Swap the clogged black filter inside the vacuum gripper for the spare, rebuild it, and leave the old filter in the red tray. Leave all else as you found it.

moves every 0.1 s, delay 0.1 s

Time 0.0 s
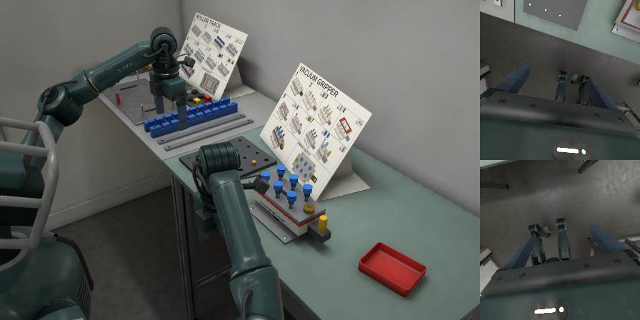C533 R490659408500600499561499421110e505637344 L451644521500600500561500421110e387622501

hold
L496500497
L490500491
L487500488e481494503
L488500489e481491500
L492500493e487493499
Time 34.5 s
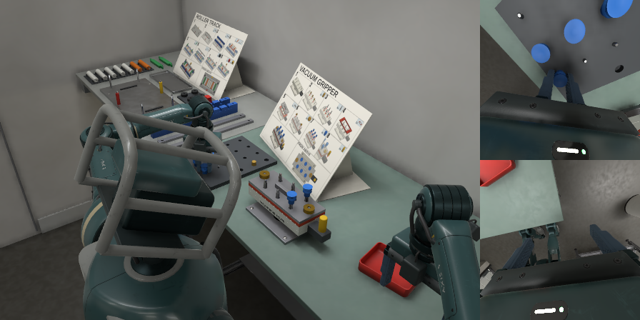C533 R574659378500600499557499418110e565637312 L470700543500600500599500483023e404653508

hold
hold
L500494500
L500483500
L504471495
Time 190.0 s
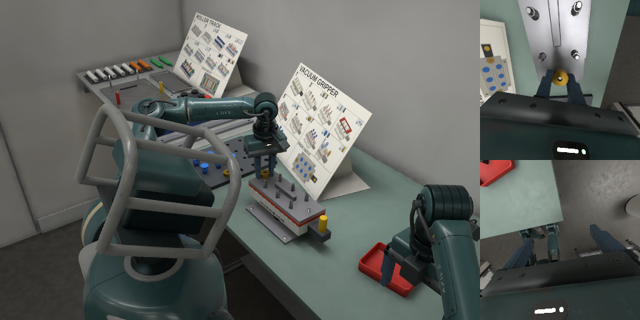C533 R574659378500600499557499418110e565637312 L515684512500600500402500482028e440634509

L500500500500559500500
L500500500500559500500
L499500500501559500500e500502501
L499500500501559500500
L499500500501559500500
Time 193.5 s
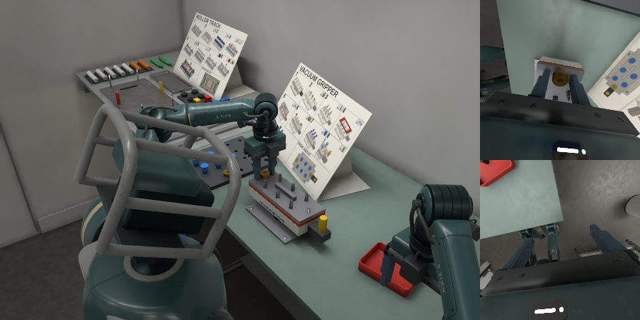C533 R574659378500600499557499418110e565637312 L515684512500600500578500562038e441641511

L500500500500445499500
L500499500500445499500
L500500500499446500500
L500500500499445500500e500494498
L500500500500445500500
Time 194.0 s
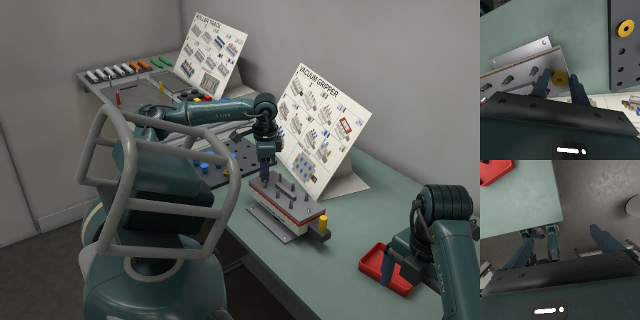C533 R574659378500600499557499418110e565637312 L515684512500600500486500599038e441639510

L500500500500446500500
L500500500500446500500
L500500500500445500500
L500500500500445500500e499494498
L500500500499446500500
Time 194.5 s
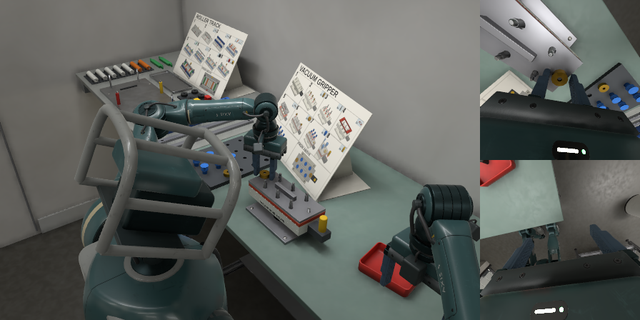C533 R574659378500600499557499418110e565637312 L515684512500600500408500538038e440637510

L500500500499445500500
L500500500500445500500e499492497
L500500500500446500500
L500499500500446500500
L500500500500450500500
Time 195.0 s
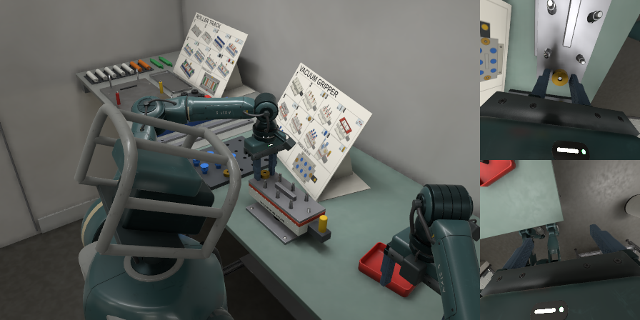C533 R574659378500600499557499418110e565637312 L515684512500600500420500440038e440633508

L500500500500469500500
L500500500500489500500
hold
hold
L500500500500506500485
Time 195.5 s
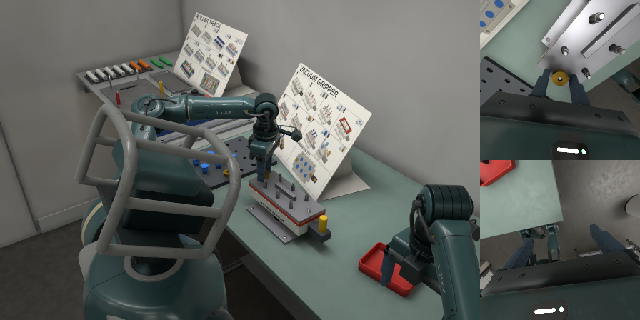C533 R574659378500600499557499418110e565637312 L515684512500600500458500409038e440632508

L500500500500514500500
L500500500500532500500e499503501
L500500500500550500500
L500500500500558500500
L500500500500559500494e500504502
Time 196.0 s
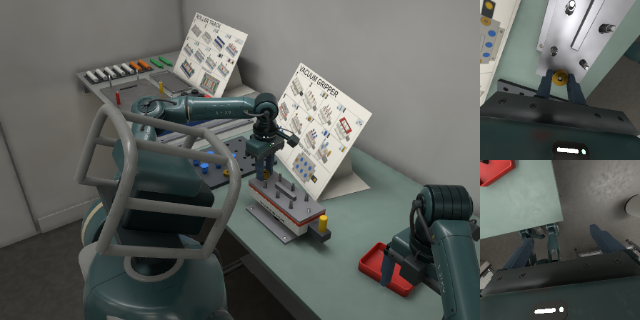C533 R574659378500600499557499418110e565637312 L515684512500600500422500438028e440633508

L500500500500558500500
L500500500501558500500
L500500500501559500500
L499500500501559500500e500504501
L499501500501559500500
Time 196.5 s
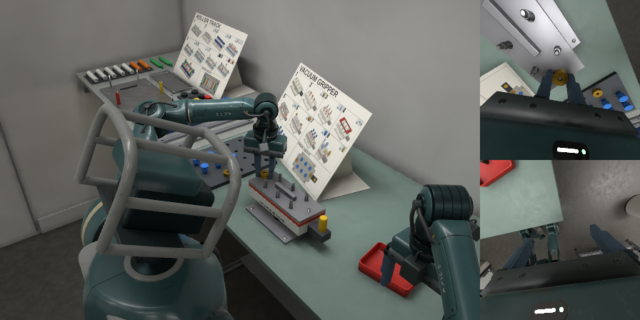C533 R574659378500600499557499418110e565637312 L516684512500600500410500543027e441637510

L499501500501559500500
L499501500500559500500
L499501500500559501500e501503501
L499501500501558501500
L499501500501558500500
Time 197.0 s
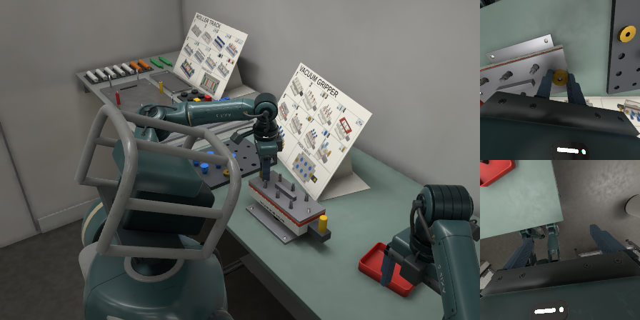C533 R574659378500600499557500418110e565637312 L516684512500600500500500600027e441639510

L499501500501559500500
L499501500501559500500e500502501
L499501501501559500500
L499501501501559500500
L499501501501559500500
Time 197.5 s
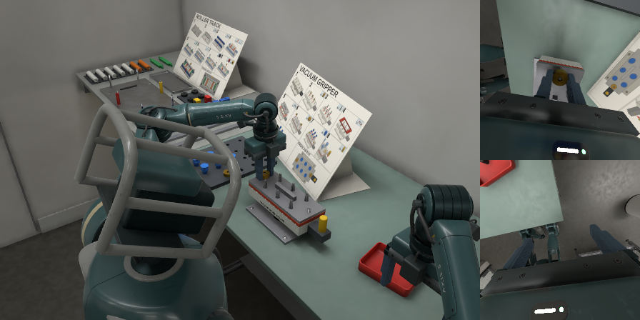C533 R574659378500600499557500418110e565637312 L515684512500600500590500545027e441641511

L499501501501558500500e500501500
L500501501501559500500
L500501501501559500500
L500501501501559500500
L500501501501554500500
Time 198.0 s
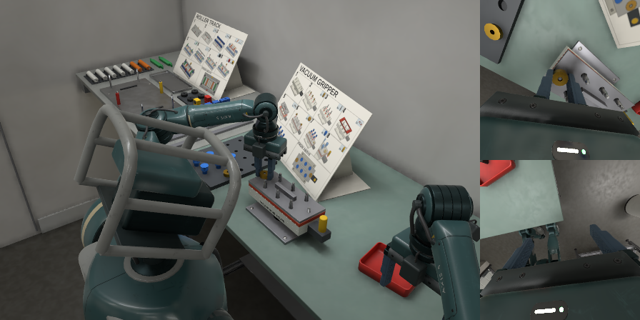C533 R574659378500600499557499418110e565637312 L515684512500600500579500439027e441644512

L500501501501534500500
hold
hold
hold
L500501500501495500514
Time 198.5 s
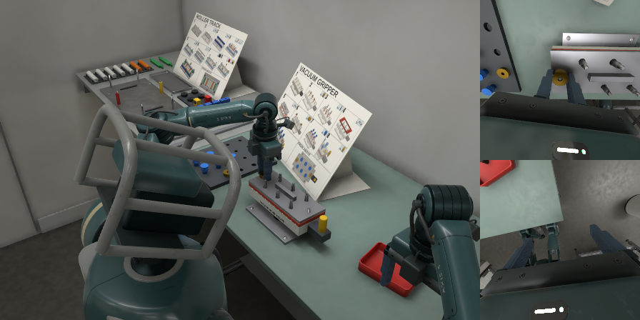C533 R574659378500600499557500418110e565637312 L515684512500600500538499408027e442645512

L500501500500486500511
L500500500500469500500e499495499
L500499500500453500500
L500499500500447500500
L501500500500446500500
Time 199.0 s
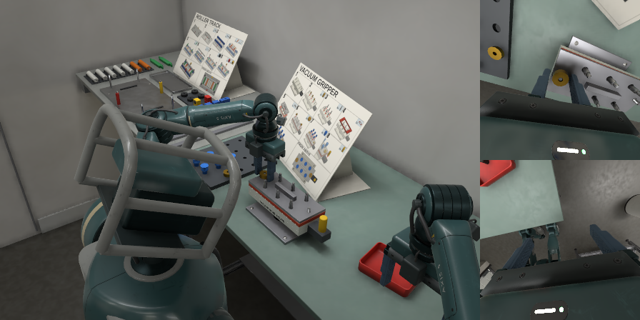C533 R574659378500600499557499418110e565637312 L515685512500600500574500433038e441644512

L501500500500445500500e499496499
L500500500500445500500
L500500500500445500500
L500500500499445499500e497493498
L500500500499445499500
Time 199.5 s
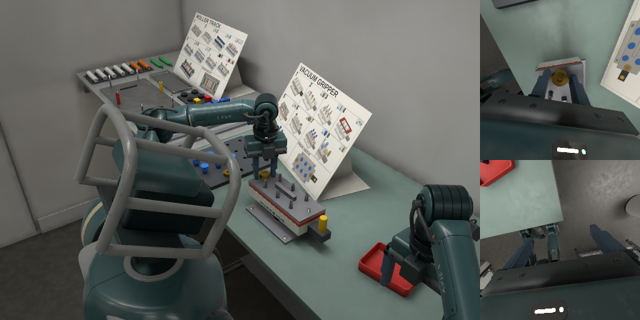C533 R574659378500600499557499418110e565637312 L515685512500600500595500530038e442642511

L500500500500445500500
L500500500500445500500
L500500500500445500500
L499500500499444500500
L500500500499444500500e499494498
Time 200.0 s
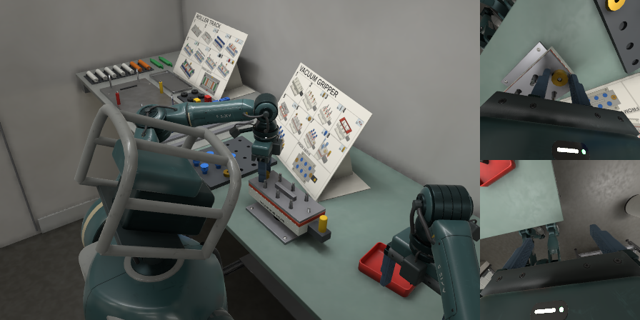C533 R574659378500600499557499418110e565637312 L515685512500600500522500598038e441640511

L500500500500445500500
L500499500500445500500
L500500500500445500500
L500500500500445500500e499494498
L500500500500445500500
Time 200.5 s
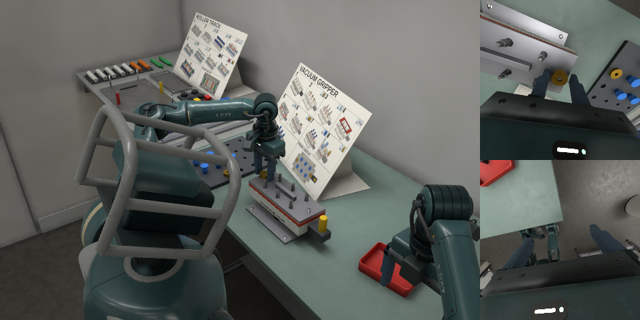C533 R574659378500600499557499418110e565637312 L515685512500600500426500567038e441638510

L500500500500444500500
L500500500500445500500
L500500500500449500500e499494498
L500500500500468500500
L500500500500488500500
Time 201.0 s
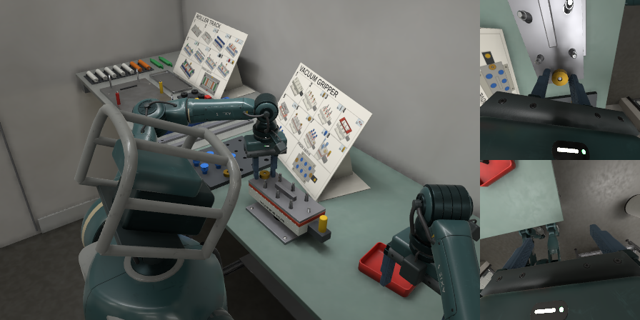C533 R574659378500600499557499418110e565637312 L515685512500600500404500472038e440635509

hold
hold
L500500500500506500485
L500500500500515500500
L500500500500532500500
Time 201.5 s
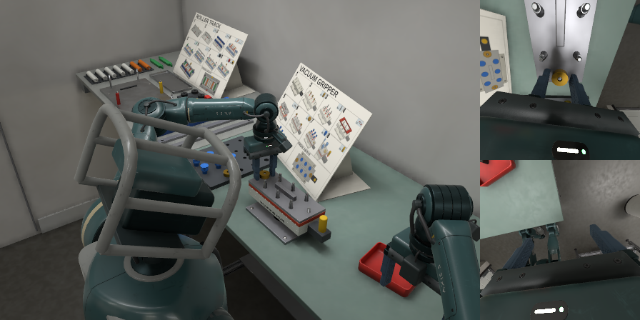C533 R574659378500600499557499418110e565637312 L515685512500600500406500465036e440634509

L500500500500549500500e500503501
L500500500500556500500
L500500500500557500494
L500500500500557500500
L500500500501558500500e500503501
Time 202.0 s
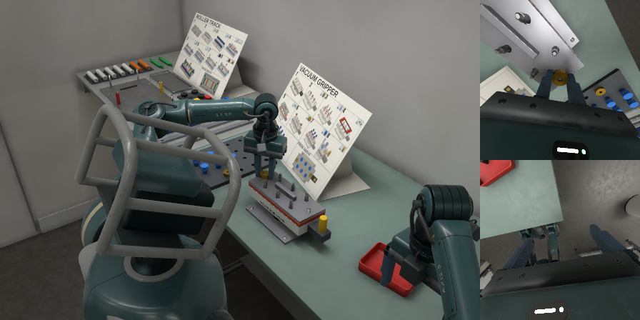C533 R574659378500600499557499418110e565637312 L515685512500600500413500549027e441637510

L499500500501558500500
L499500500501558500500
L499500500500557500500
L499500500501557500500e500503501
L499500500501558500500
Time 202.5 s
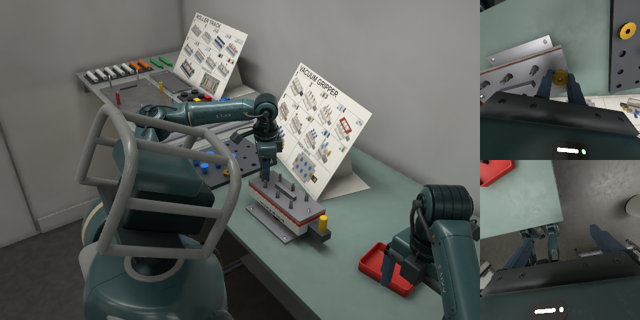C533 R574659378500600499557499418110e565637312 L516685512500600500503500600027e441640511

L499500500501558500500
L499500500501558500500
L499500500501557500500e501502501
L500500501501557500500
L500500501501558500500
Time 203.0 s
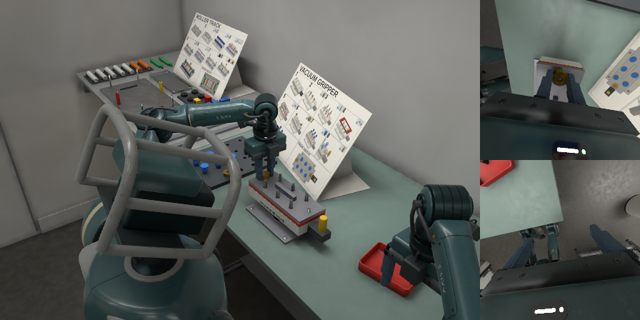C533 R574659378500600499557499418110e565637312 L515685512500600500590500543027e441642511

L500500501501558500500
L500500501501554500500e500501500
L500500500501534500500
L499501500500514500500
hold
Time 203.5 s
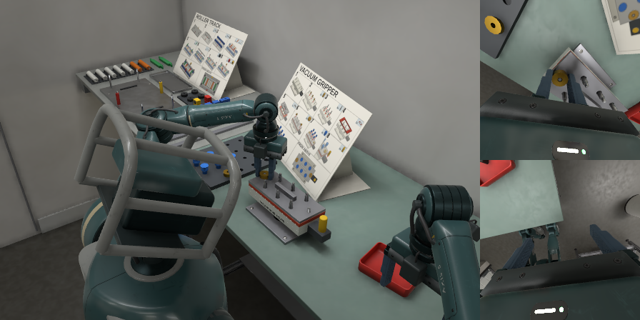C533 R574659378500600499557499418110e565637312 L515685512500600500589500454029e441643512

hold
L500500500500501500515
L500500500500501500512
hold
hold
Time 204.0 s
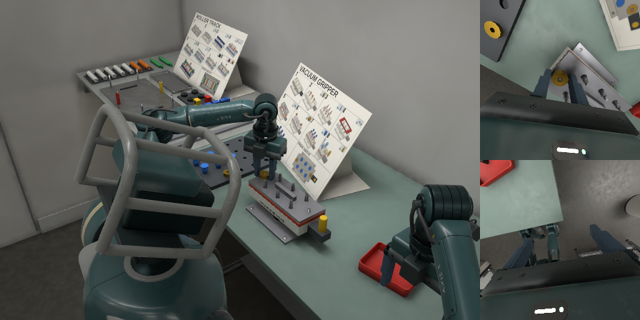C533 R574659378500600499557499418110e565637312 L515685512500600500587500451039e441643512

L500499500
L499489500
L498479501500498500500
L495477504500490500500
L492481508500479500500
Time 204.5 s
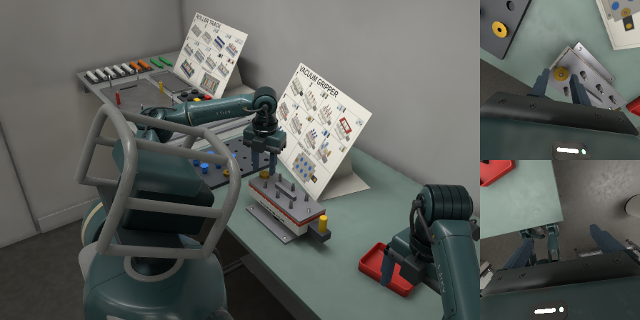C533 R574659378500600499557499418110e565637312 L515679512500600500588500453040e441642511

L488488513500465500500
L486494515500455500500
L485499516499452500500e486498500
L484502516499451500500e485498500
L484504515500451500500
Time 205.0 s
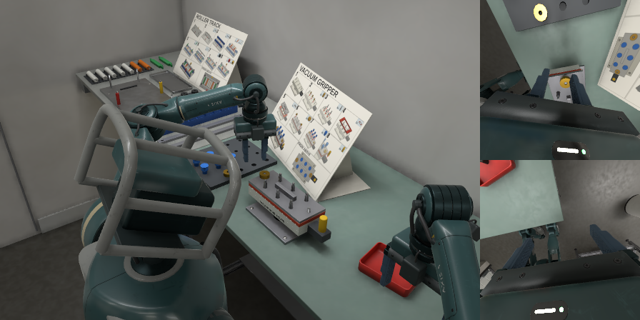C533 R574659378500600499557499418110e565637312 L508674520500600500597500526040e436640511

L485506515500450500500
L485508515500450500500
L485508515500450500500
L486509515500450500500
L486510514499451500500e489502500
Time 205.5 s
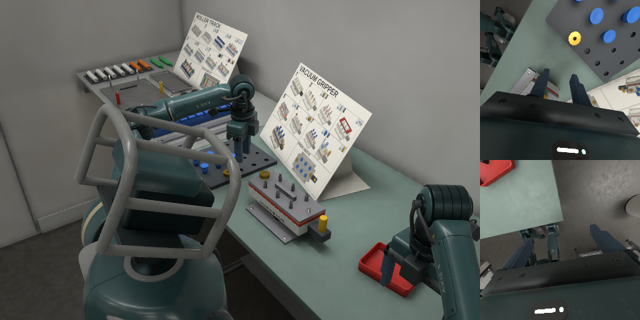C533 R574659378500600499557500418110e565637312 L499678528500600500534500594040e429642512

L487511514499451500500e488502499
L487511514500451500500e489504500
L488513513500451500500e489506500
L488515511500450500500e490506500
L490516510500451500500e491506500
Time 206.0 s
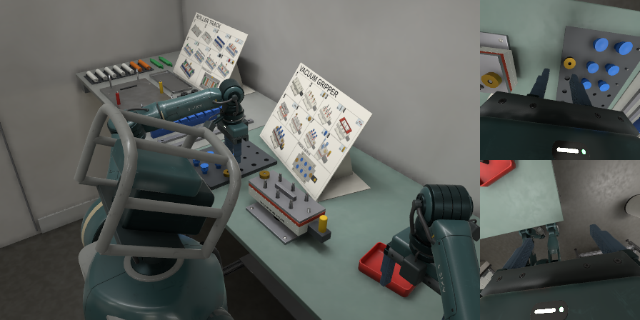C533 R574659378500600499557499418110e565637312 L492685536500600500444500583040e423644512

L492518509500456500500
L494520506500470500500
L496519503500484500500
L498515502
L500509501500499500500
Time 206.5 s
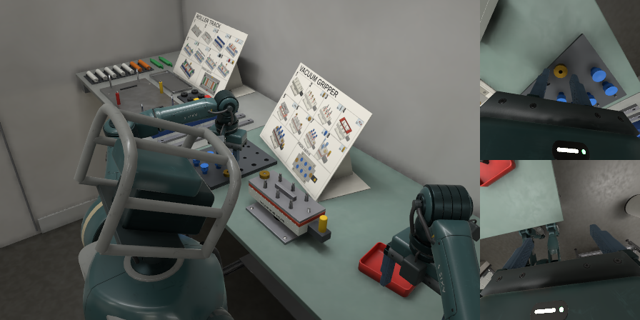C533 R574659378500600499557499418110e565637312 L488695539500600500408500539040e419648512

L500504500
hold
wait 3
L500503500
L500507501
L499510501
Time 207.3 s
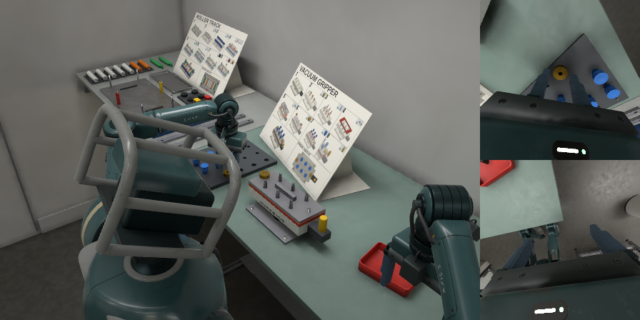C533 R574659378500600499557499418110e565637312 L488697539500600500408500539040e419649512

L500510500
L500508499
L500506500
hold
L500501500
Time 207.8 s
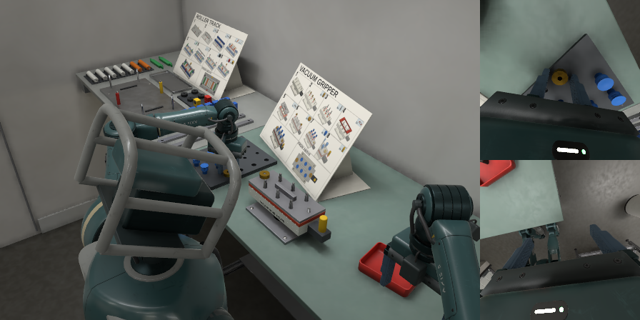C533 R574659378500600499557499418110e565637312 L488701539500600500408500539040e418651512

hold
hold
L500500500500500500479
hold
hold
hold
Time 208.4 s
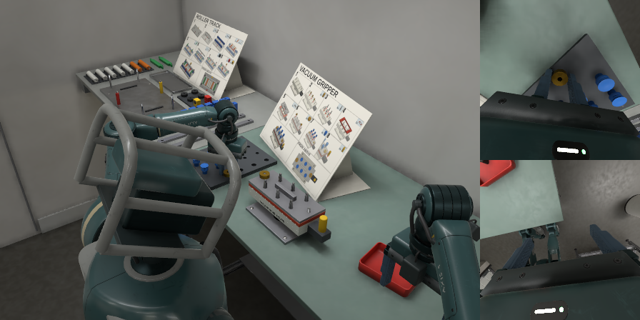C533 R574659378500600499557499418110e565637312 L488702539500600500408500539028e418651512

L500498500
L501489500
L502476498500499500490
L505463493500497500500
L510455487500494500500
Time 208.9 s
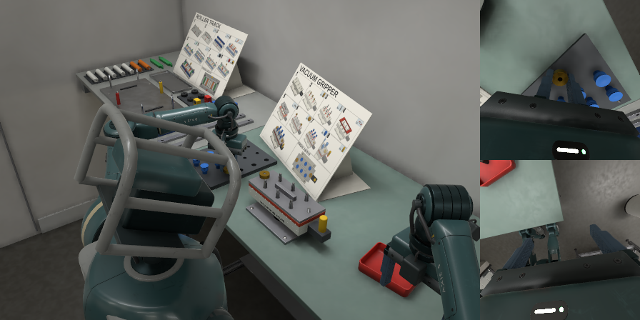C533 R574659378500600499557499418110e565637312 L489697539500600500408500538027e419649512

L518458477500489500500e515478497
L525466468500484500500
L530477463500482501500
L534485459499482500500
L535491457499482500500
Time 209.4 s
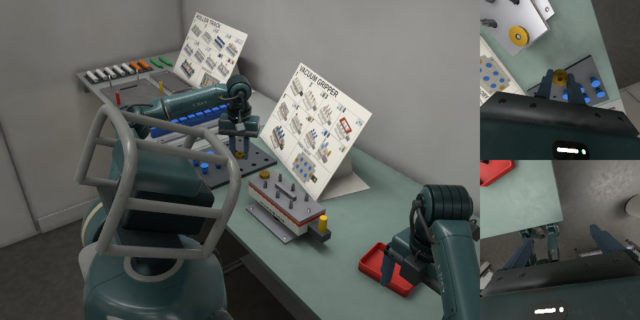C533 R574659378500600499557499418110e565637312 L500677525500600501401500516027e428639511

L534493457500482500500
L535494457500482500500
L535494457499482499500e532483489
L535493457499482499500
L534493457500482500500
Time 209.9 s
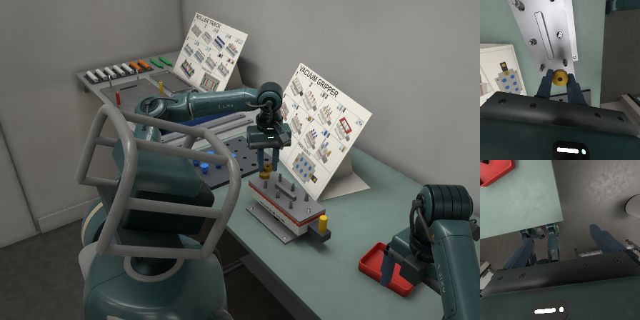C533 R574659378500600499557499418110e565637312 L519673502500600500402500482027e445631507

L534496458500482500500
L534499459500482499500
L530504463499483499500
L524511470499484500500
L516517481500489500500
